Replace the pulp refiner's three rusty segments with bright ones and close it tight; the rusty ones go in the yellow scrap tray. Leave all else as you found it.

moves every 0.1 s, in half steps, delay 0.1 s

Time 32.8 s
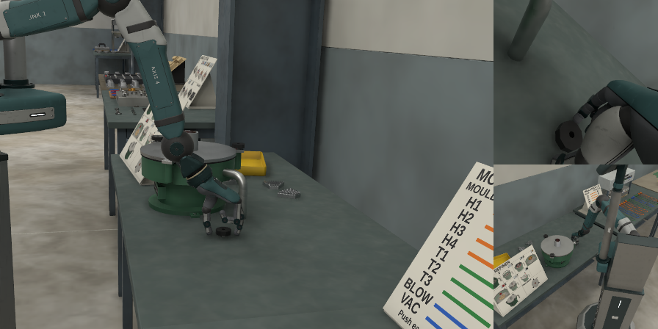C514 R490617577500600500600500507033t515514624i515580625m506543573e428483568

R497464501
R498436499
R496412501i500499500
R486392506500498500500
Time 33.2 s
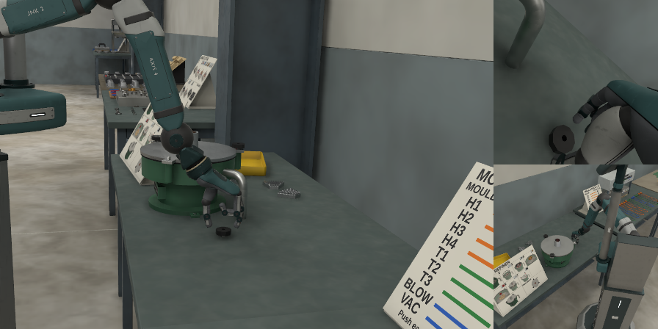C514 R490610577500600500600500507033t515514624i515580625m506543574e425477568

R471384518500496500500t500501500
R451394531499492502500
R432408544499490502500i500499500
R416432554499486502500t500505500i501495500
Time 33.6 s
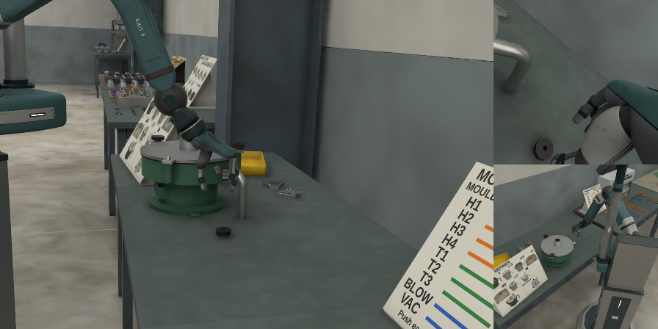C514 R484588580501600500599499510032t515514624i515579625m506543574e413458569

R408452561499484502500t500501500i500499500
R400468567499480502500t501506499i501494499
R393476574499478502500t500501500i500499500
R397476583500476500500t500499500i500501500
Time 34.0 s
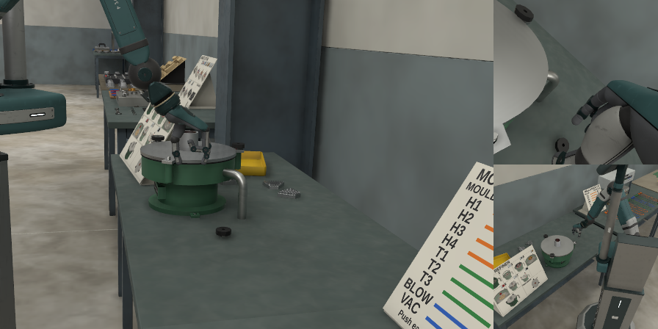C514 R466576591500600499598500521027t515517624i515576625m506543574e398446573

R407474591502472501500t500499500i500502500
R421474599501470503500i500501500
R431474608499468502500t500501500i500499500
R441474616501468503500
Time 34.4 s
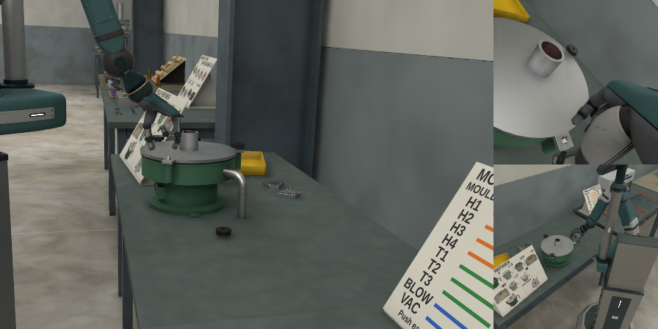C514 R447571608501600499592500539027t515518624i515576625m506543574e386439579

R452474621501468503500
R465472627502470501500
R476470631502472501500t500499500
R481470635502474501500
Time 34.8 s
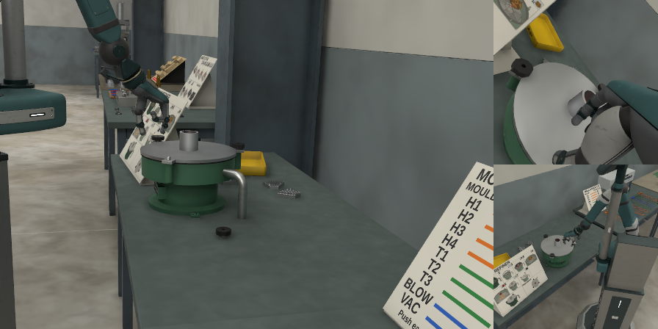C514 R438566631500600499581500559026t515518624i515575625m506543574e379438585

R486474634502476501500
R491500618502480501500
R493526596502486501500
R494540559502492501500
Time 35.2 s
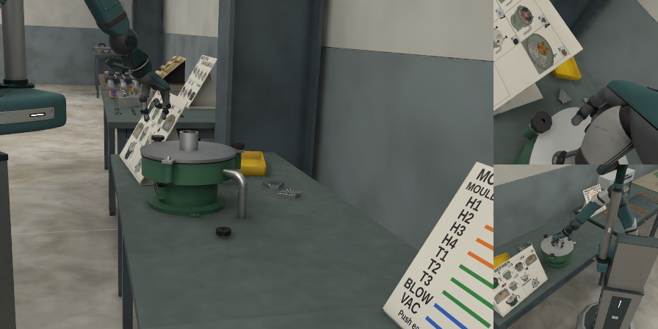C514 R436561655500600499570500571027t515518624i515575625m506543574e379440593

R496536528
R495522509
hold
R499502502500500500500
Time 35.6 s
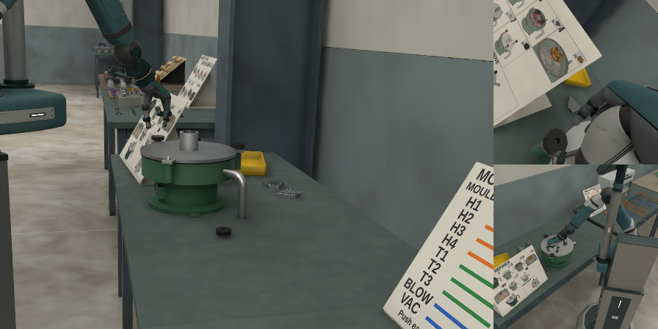C514 R436568663500600500568500574027t515517624i515575625m506543574e383445600

hold
hold
R500508500
R502518501
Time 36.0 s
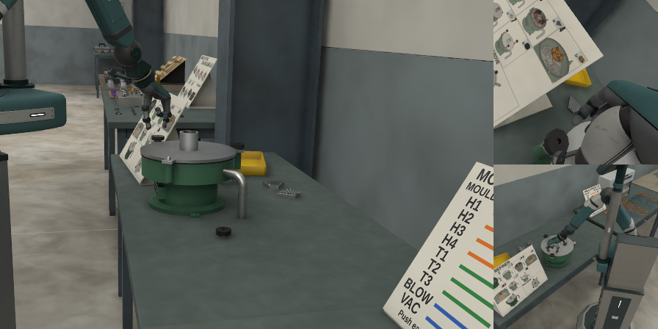C514 R436568663500600500568500574027t515517624i515575625m506543574e383446600

R504528499
R504532499
R503530499
R500524494500502500500
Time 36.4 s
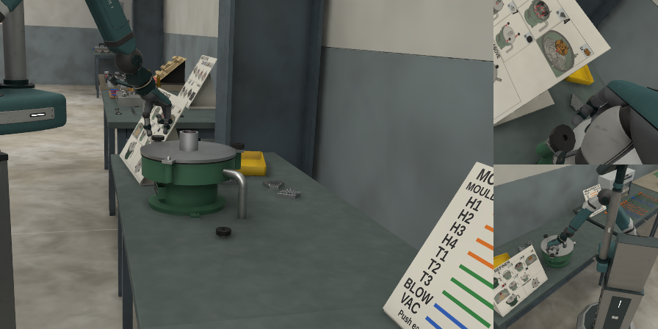C514 R436574663500600500568500574027t515517624i515575625m506543574e385448603

R506514468500506500500
R508508446500510500500
R490500472500502500500
R466496515500492500500i500499500
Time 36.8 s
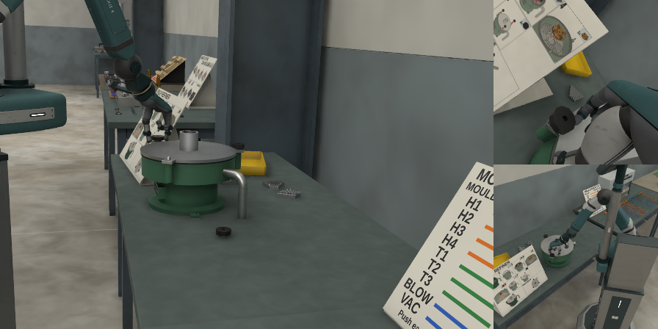C514 R437577657500600500571500570027t515517624i515576625m506543574e387449602

R452498542500486500500
R448502553500484500500
R482504559i504486500
R529504561i502488499
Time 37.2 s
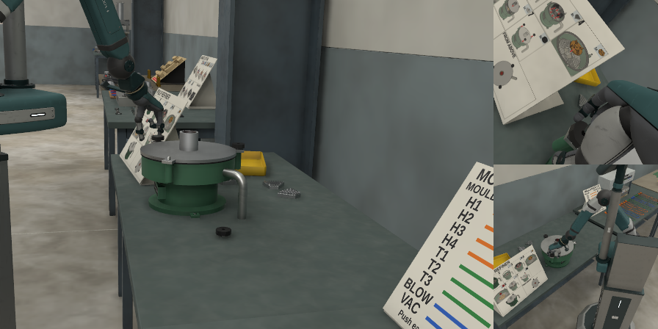C514 R430577665500600500565500576029t515517624i515579625m506543574e384449604

R553502531500504500500i500498500
R550500486500510500500i499502500
R547496458500514500500
R546498452501514498500t491504500
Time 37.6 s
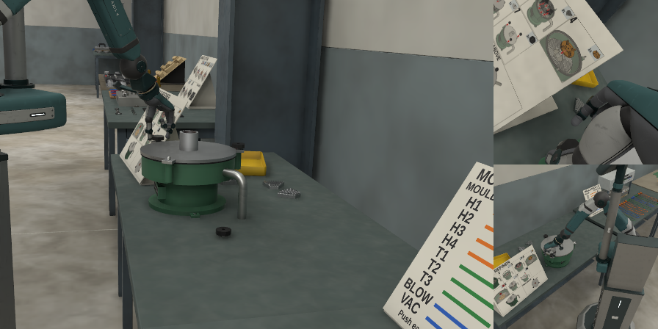C514 R439577668499600499568501574032t524512624i515574625m506543574e388453607

R515500446501508498500t490510500i500501500
R470500442t493512499
R441498473500496500500t498504499
R443496516500490500500t501500500
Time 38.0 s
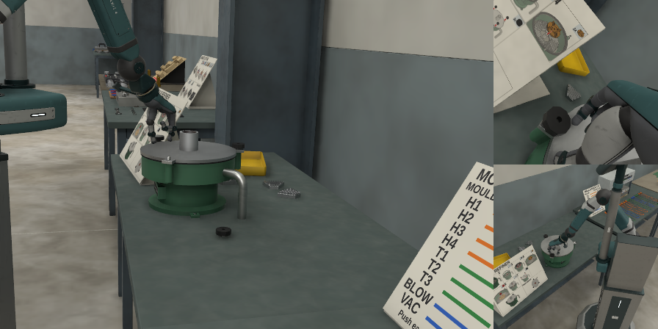C514 R438577657500600500571500570025t513520624i515576625m506543574e389450602

R451500543500486500500t502498500
R451502552498484499500i503491500
R485500556t501499500i503488500
R532500558i502491500
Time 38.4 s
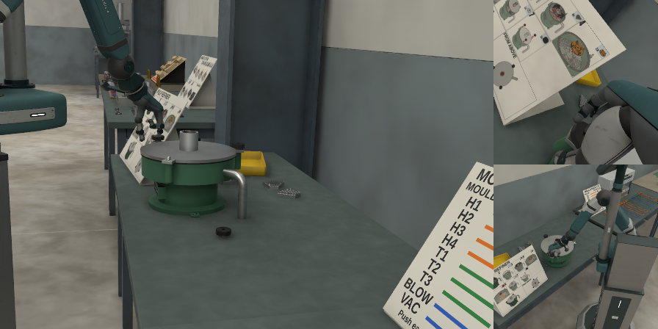C514 R429577665500600500564500577027t515518624i515578625m506543574e384449605

R554502527499506502500i500499500
R549500484500510500500i499502500
R547498456501514498500
R548500448501514498500t491503500
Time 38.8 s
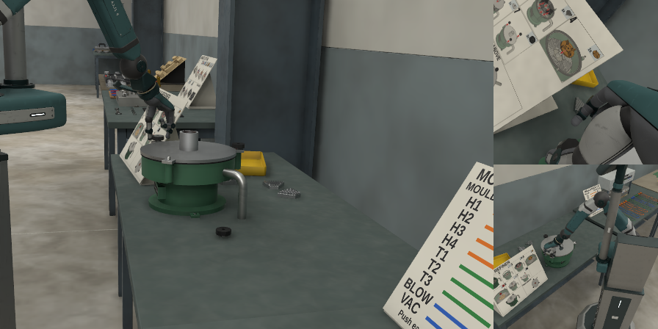C514 R438577668500600499568501574032t524513624i515575625m506543574e388453607

R517500445t490509500
R472500443t493511499
R444498472500496500500t498504500
R448496513500490500500t501500500
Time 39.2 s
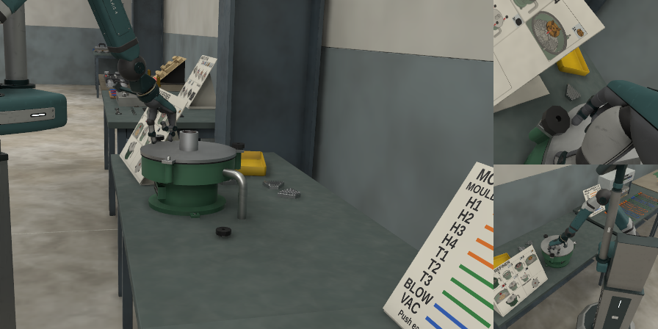C514 R439577657500600500571500570026t513519624i515576625m506543574e389450602

R453498542500486500500
R451498552500484500500i503494500
R480496557t501499500i503489500
R527498556i502490500
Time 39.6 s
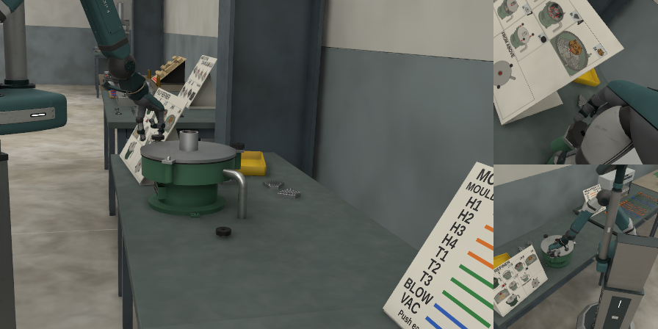C514 R430577665500600500565500576028t515518624i515579625m506543574e385449604

R552502527499504502500i500498500
R552502487499510502500i499501500
R550498461500514500500
R548500454503512499500t491505500i500502500
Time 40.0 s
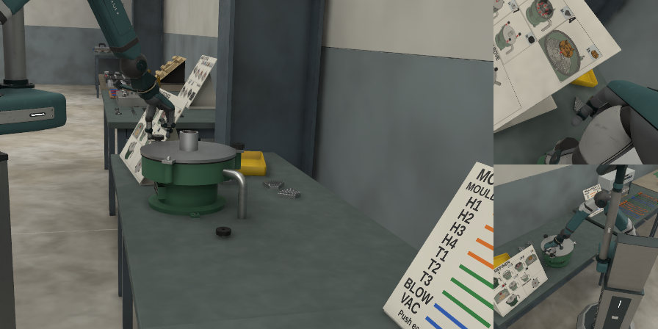C514 R439577668499600499568501573033t524511625i515574625m506543574e388452607

R515500444501508498500t490511499i500501500
R468500440t493512499
R442498470501496498500t499504500
R445498514500490500500t502500500
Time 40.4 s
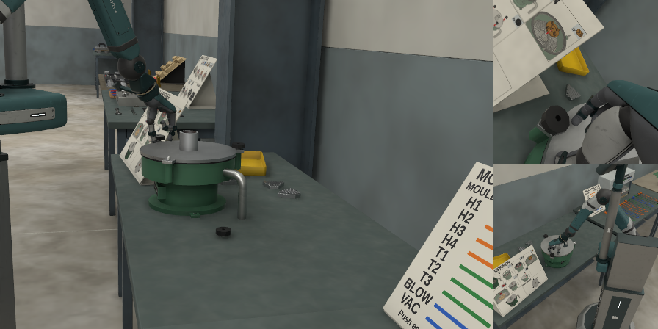C514 R439577657500600500571500570025t512520624i515576625m506543574e388450602

R450502541499486502500t503498500
R447502551499484502500
R475500555i504488500
R523500555500496500500i502488499
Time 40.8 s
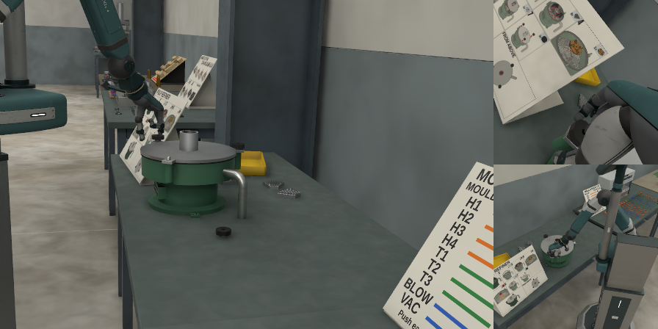C514 R429577664500600500565500576028t515518624i514580625m506543574e384449604

R553502525500504500500i500497500
R553502485500510500500i499501500
R548498460500514500500
R545498451500514500500t493504500i500502500
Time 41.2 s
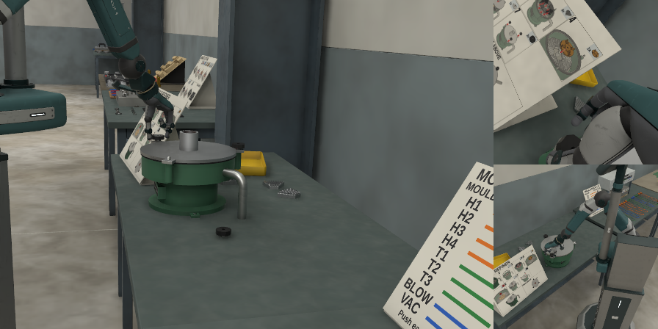C514 R438577667500600500568501574032t521513625i515575625m506543574e387452606

R514500442t492508500
R469498438t495508499
R446494471501496498500t500502500
R447496515501490498500t502499500
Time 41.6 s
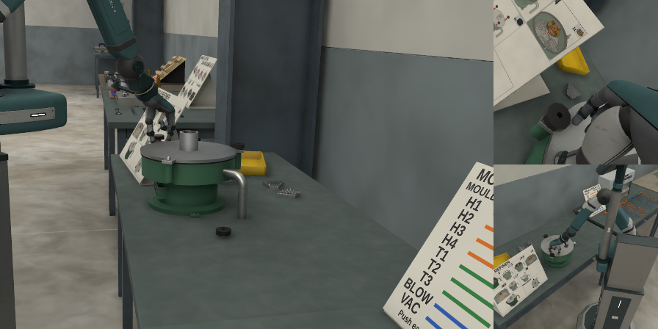C514 R438577656500600500571500570025t513520624i515576625m506543574e388449601

R453502544500486500500
R449506556497484501500i503493500
R478506564498488501500i503486500
R526504565i503485500
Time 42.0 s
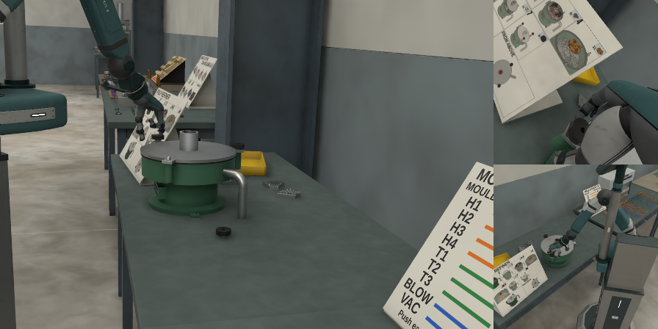C514 R430577664500600500565500576029t515518624i515581625m506543574e384448604

R556502528500504500500i501496500
R558500482500512500500i500501500
R552494455503514499500i499503500
R546496452503514499500t491505500
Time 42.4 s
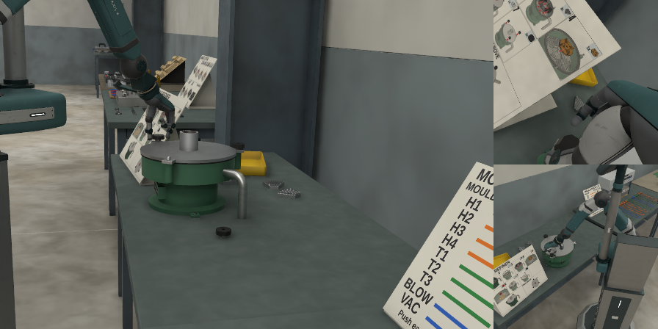C514 R439577667500600499568501573033t524511625i516574625m506543574e388452607

R511500445t490511499
R462502440t495509499
R438502470500494500500t500502500
R443504514500488500500t502499500
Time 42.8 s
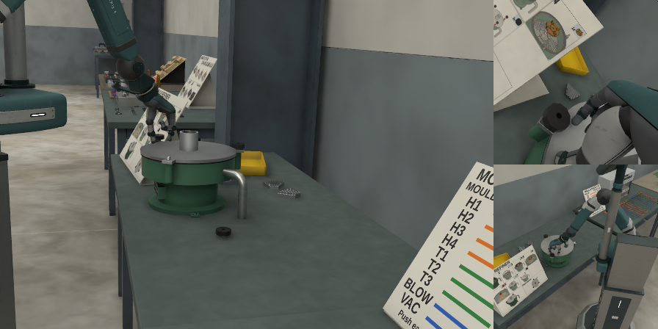C514 R438577656500600500571500570025t513520624i515575625m506543574e388450602

R451504543499486502500
R449500557499484502500
R474498565498488501500i504486500
R520496563i503486500
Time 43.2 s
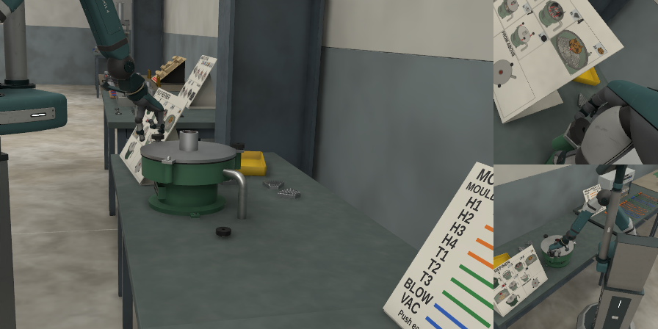C514 R430577664500600500565500576029t515518624i514581625m506543574e385449604

R553498531499504502500i500496500
R556500488500512500500i499501500
R552498462503514499500
R546498452501514498500t493503500i500502500
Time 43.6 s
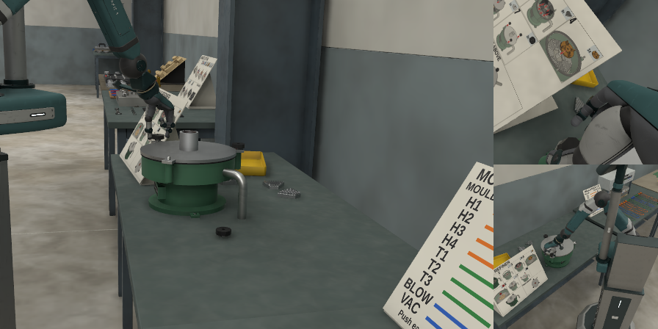C514 R438577668499600499568501574032t523512625i515574625m506543574e387452607

R515502444t490510499
R473502437500504500500t493511499
R462500455t499504500
R481498480t502500500
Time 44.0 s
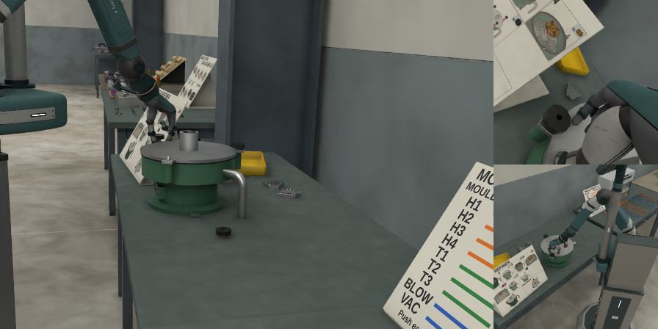C514 R439577656500600500572500570025t513519624i515575625m506543574e388450602

hold
Rt502498500
R497498503
R480498517500494500500t500499500
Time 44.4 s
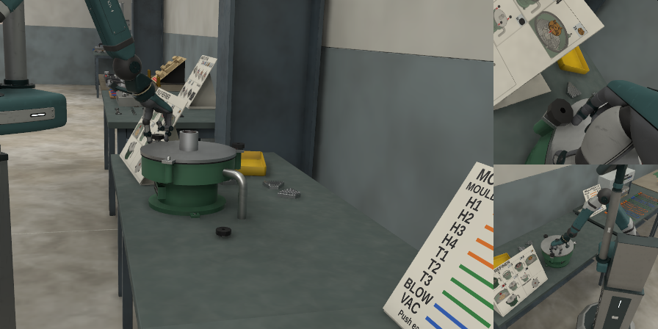C514 R438577655500600500572500570026t515518624i515576625m506543574e388449601

R462498534500488500500
R453498544500484500500
R451500552500484500500
R482500559i503487500
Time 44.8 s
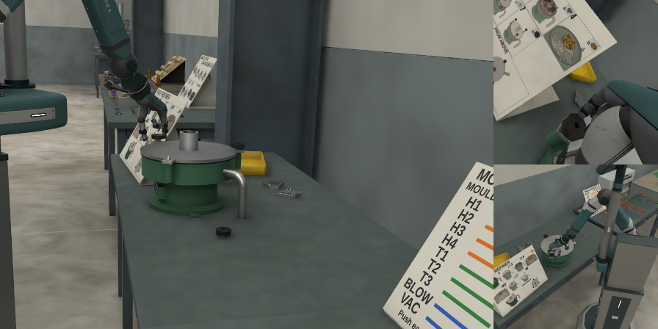C514 R432577662500600500566500575032t515518624i513586625m506543574e385449603

R528500559i502489500
R552500527500504500500i500498500
R555500486500510500500i500501500
R551496457500514500500i499503500
